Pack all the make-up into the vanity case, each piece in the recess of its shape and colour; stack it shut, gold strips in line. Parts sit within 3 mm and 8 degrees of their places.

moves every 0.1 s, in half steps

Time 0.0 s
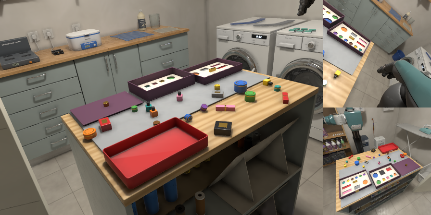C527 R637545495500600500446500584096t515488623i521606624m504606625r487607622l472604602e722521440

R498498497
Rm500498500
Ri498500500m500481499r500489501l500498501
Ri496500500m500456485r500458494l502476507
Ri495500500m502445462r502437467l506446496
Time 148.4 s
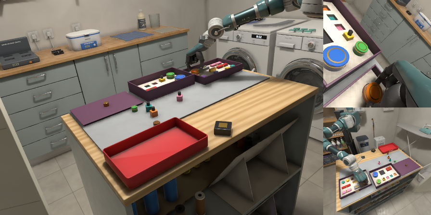C527 R528604541500600500416500555024t515520624i515573625m506545563r490542556l478542551e624528505

Rt502510499
hold
hold
R502498499496500505500
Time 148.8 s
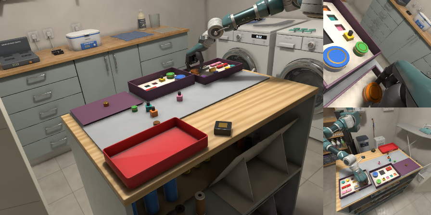C527 R527604541500600500416500555024t516520625i515573625m506545563r490542556l478542551e624528505

R501498502492500510500
R503500501
R503504501t500511498
R503504501
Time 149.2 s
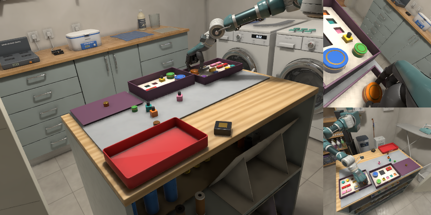C527 R528604542495600496416498555024t516520625i515573625m506545563r490542556l478542551e625529505

R502502503
R502502499503502498500e496506500
R500502496507502496500
R498502494509500496500
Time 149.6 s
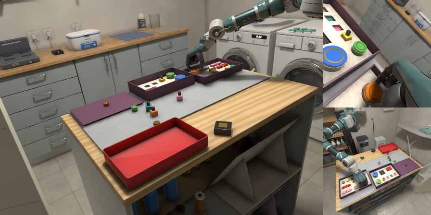C527 R528605543497600498417498555024t516520624i515573625m506545563r490542556l478542551e625529505

R498502494508500497500
R500502493
R500502496
hold
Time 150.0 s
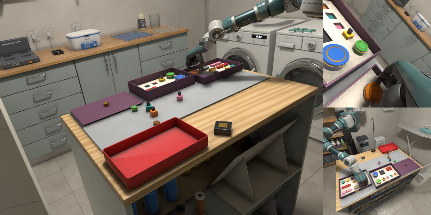C527 R528606542498600502417498555024t516520624i515573625m506545563r490542556l478542551e624529505

R501500497
hold
hold
Rt500508499i501492499
Rt500503500i500497500
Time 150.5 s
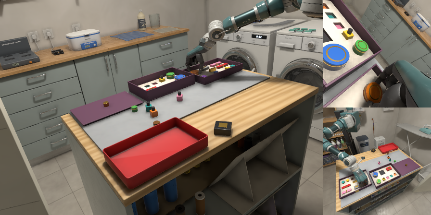C527 R528606542498600501417497555024t516520624i515574625m506545563r490542556l478542551e624529505

R501500497t500499500i500501500
Rt500499500i500501500
Rt500498500i500502500
Rt500498500i500502500
Rt500496500i500503500
Rt500497500m500499503r500499502l500499501
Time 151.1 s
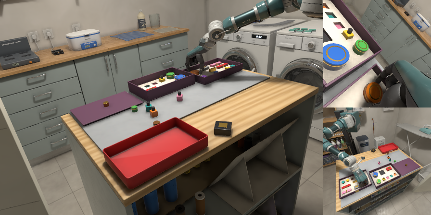C527 R528606542498600501417498555030t516516625i515577626m506545563r490542556l478542551e624529505

hold
Rm500499505r500498503l500499501
Rm500500506r500498503l501499505
R502498496m500500506r500499506l501499504
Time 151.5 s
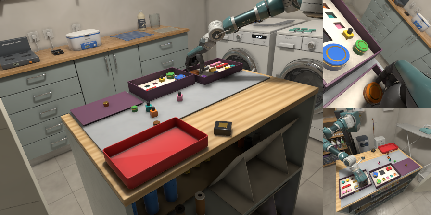C527 R528606542498600501417497555031t516515625i515578626m506543570r490540560l478540554e624529505

R502496496t499500500m500500505
R502488496m500500503r500500503l500500502
R501476494m500500502r500500502
R498460489500502500500r500500502l500500502
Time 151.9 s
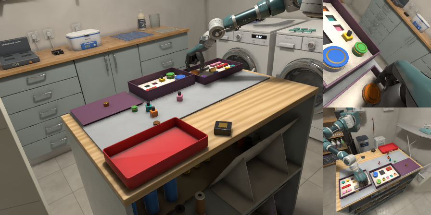C527 R528603542498600502417497555031t515515625i515578626m506543574r490540564l478540557e625529505

R495448477500508500500l500500502
R486450445500516500500e508506497
R480462413499526498500r500500501l500500501e496510500
R473476391500532500500e475502506
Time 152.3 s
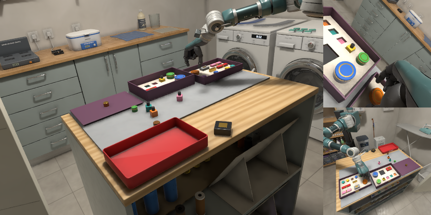C527 R525594529498600501425498566031t515515625i515578626m506543574r490540566l478540559e627530505

R473488384502534499500l501500501e462498511
R478496381500532500500e445496511
R482500380499534498500e432492513
R488504379499534498500e419490512
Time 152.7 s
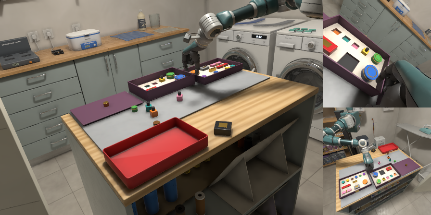C527 R521593505499600502443498582031t515515625i515578626m506543574r490540566l479540559e617529507

R490506378500534500500
R497508378498534501500
R502508377497534499500
R507508379498534497500
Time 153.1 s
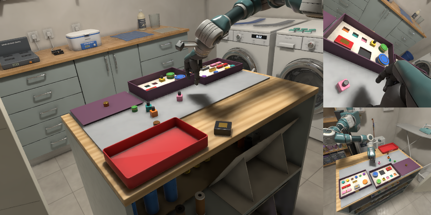C527 R521595481499600502464498593031t515515625i515578626m506543574r490540566l479540560e596525508

R510508379499534498500
R516510378499534498500
R522510379497534499500
R526510381497534499500
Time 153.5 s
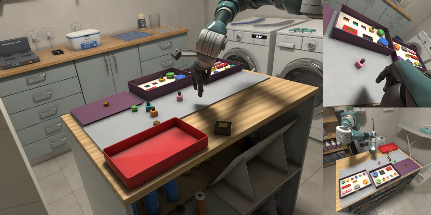C527 R525597457499600501488499599031t515515625i515578626m506543574r490540566l479540560e569523500

R530512381499534498500
R534514380498534497500e379494416
R538514382496534498500
R539512391497532499500
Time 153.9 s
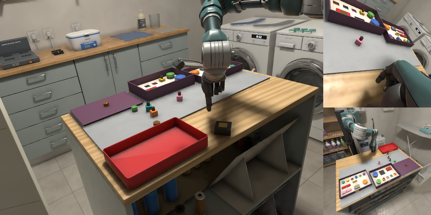C527 R532599433499600501511499599031t515515625i515578626m506543574r490540566l479540560e545523484

R541514402497530499500
R538514418497526499500
R531516434496520498500
R519518459498512497500
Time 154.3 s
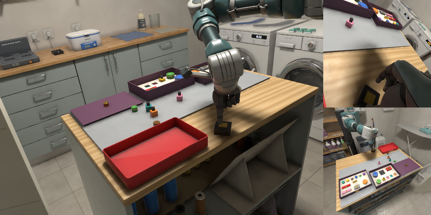C527 R538602418499600500527500596031t515515625i515578626m506543574r490540566l479540560e534530470

R509518480499506498500
R506512494e476436470
Re480428473
hold
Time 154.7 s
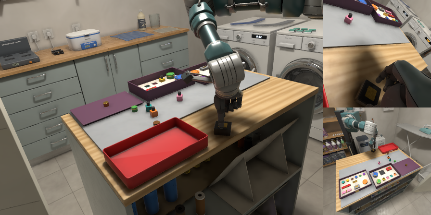C527 R539604417500600500529500596031t515515625i515578626m506543574r490540566l479540560e530522464

hold
hold
hold
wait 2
R502500499
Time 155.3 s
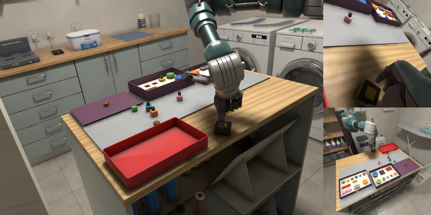C527 R539604417500600500529500596031t515515625i515578626m506543574r490540566l479540560e530522464

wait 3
R503502498t500495500i500506500
R504506500t500494500i500507500
R504506500
R504506500
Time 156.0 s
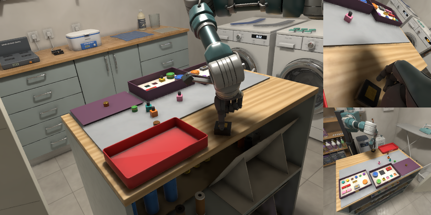C527 R539605418500600500529500596039t515510625i515585626m506543574r490540566l479540560e530523464

R504512500
R504520500
R502520499498498501500
R502516499
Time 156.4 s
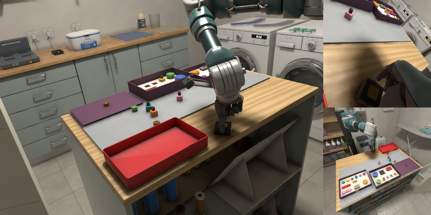C527 R540609418500600500528500596040t515509625i515585626m506543574r490540566l479540560e530525464

R503512498500500500500
R503510498
hold
hold
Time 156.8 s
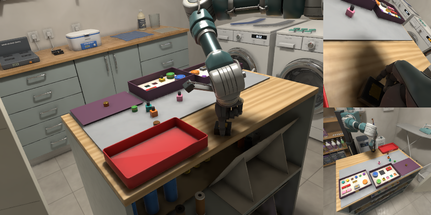C527 R540611418500600500528500596040t515509625i515585626m506543574r490540566l479540560e530526463

hold
Rt500506500i500495500
Ri500490500
Ri500490500
Rt500504500i500495500
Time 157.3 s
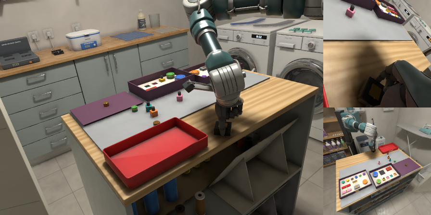C527 R540611418500600500528500596032t515513625i515578626m506543574r490540566l479540560e530526463

Rt500502500
Rt501507499i501494499m500500499r500501498l500500499
Rt501511498i501490498m500500497r500500497l500500497
Rt501512498i501489498
R502494499t501513498i501487498m500500497r500500497
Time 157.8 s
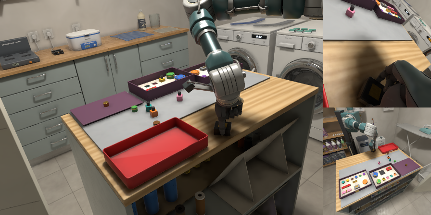C527 R540611418500600500528500596030t515515624i515577625m506543572r490540564l479540557e530526463

R502484499m500500497r500500497l501500498
R501468502m500500497r500500497l501501498
R498452508500504500500m500500497r500500497l500501498
R487442528500508500500t500512499m500500497r500500497l500500498
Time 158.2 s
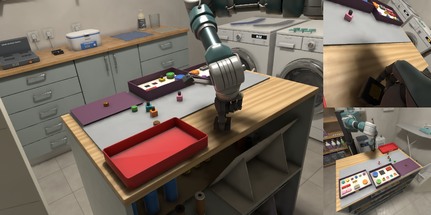C527 R540605419500600500529500596030t515515624i515577625m506543568r490540560l479540555e531523466

R472440556500512500500
R463444579500516500500m500500497r500501498l500500498
R459450591500518500500
R456458595500520500500e572476570
